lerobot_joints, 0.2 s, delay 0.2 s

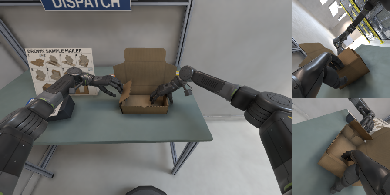R joints 81 31 -85 69 113 -61 -61, 554 -100 15, 5 2 -100, 3 100 2, 96, tips 15 -12 123, 21 105 124, 4 107 125, -13 106 121, -28 104 102. L joints 70 32 -61 46 139 -84 -90, 563 152 84, -4 -60 -80, 5 79 -61, 33, tips 15 -23 124, 21 -71 125, 4 -71 125, -12 -72 122, -28 -74 109. Torso joints 294. Base. Head -1 42. Camera 93 -1 508, 72 -1 -70, -1 -100 0
{"right_j1.pos": 80.7, "right_j2.pos": 31.3, "right_j3.pos": -85.5, "right_j4.pos": 68.7, "right_j5.pos": 113.0, "right_j6.pos": -60.9, "right_j7.pos": -61.3, "right_grip.pos": 100, "right_thumb_x.pos": 15.1, "right_thumb_y.pos": -12.2, "right_thumb_z.pos": 123.0, "right_index_x.pos": 21.1, "right_index_y.pos": 105.4, "right_index_z.pos": 124.0, "right_middle_x.pos": 3.8, "right_middle_y.pos": 106.5, "right_middle_z.pos": 124.8, "right_ring_x.pos": -12.9, "right_ring_y.pos": 106.3, "right_ring_z.pos": 121.5, "right_little_x.pos": -28.4, "right_little_y.pos": 104.4, "right_little_z.pos": 102.2, "left_j1.pos": 69.8, "left_j2.pos": 32.1, "left_j3.pos": -60.9, "left_j4.pos": 45.9, "left_j5.pos": 139.4, "left_j6.pos": -84.1, "left_j7.pos": -90.2, "left_grip.pos": 35, "left_thumb_x.pos": 15.2, "left_thumb_y.pos": -22.8, "left_thumb_z.pos": 124.1, "left_index_x.pos": 20.8, "left_index_y.pos": -71.0, "left_index_z.pos": 125.4, "left_middle_x.pos": 4.1, "left_middle_y.pos": -70.9, "left_middle_z.pos": 125.4, "left_ring_x.pos": -12.3, "left_ring_y.pos": -71.8, "left_ring_z.pos": 121.6, "left_little_x.pos": -27.8, "left_little_y.pos": -73.7, "left_little_z.pos": 109.0, "t1.pos": 293.9, "forward.pos": 0.0, "left.pos": 0.0, "turn_left.pos": 0.0, "pan.pos": -0.8, "tilt.pos": 42.1}

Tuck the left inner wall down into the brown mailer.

{"right_j1.pos": 80.8, "right_j2.pos": 30.1, "right_j3.pos": -87.2, "right_j4.pos": 67.8, "right_j5.pos": 111.3, "right_j6.pos": -61.5, "right_j7.pos": -60.2, "right_grip.pos": 100, "right_thumb_x.pos": 15.6, "right_thumb_y.pos": -12.0, "right_thumb_z.pos": 122.5, "right_index_x.pos": 21.2, "right_index_y.pos": 106.3, "right_index_z.pos": 123.7, "right_middle_x.pos": 2.9, "right_middle_y.pos": 104.3, "right_middle_z.pos": 127.4, "right_ring_x.pos": -12.8, "right_ring_y.pos": 106.5, "right_ring_z.pos": 121.4, "right_little_x.pos": -28.6, "right_little_y.pos": 104.6, "right_little_z.pos": 102.2, "left_j1.pos": 68.8, "left_j2.pos": 30.6, "left_j3.pos": -60.6, "left_j4.pos": 48.4, "left_j5.pos": 138.7, "left_j6.pos": -80.6, "left_j7.pos": -89.0, "left_grip.pos": 28, "left_thumb_x.pos": 15.2, "left_thumb_y.pos": -28.8, "left_thumb_z.pos": 123.1, "left_index_x.pos": 21.1, "left_index_y.pos": -68.6, "left_index_z.pos": 124.3, "left_middle_x.pos": 4.1, "left_middle_y.pos": -70.0, "left_middle_z.pos": 125.4, "left_ring_x.pos": -12.3, "left_ring_y.pos": -69.8, "left_ring_z.pos": 121.6, "left_little_x.pos": -27.8, "left_little_y.pos": -71.7, "left_little_z.pos": 109.0, "t1.pos": 293.4, "forward.pos": -0.1, "left.pos": -0.1, "turn_left.pos": 0.0, "pan.pos": -0.9, "tilt.pos": 42.1}
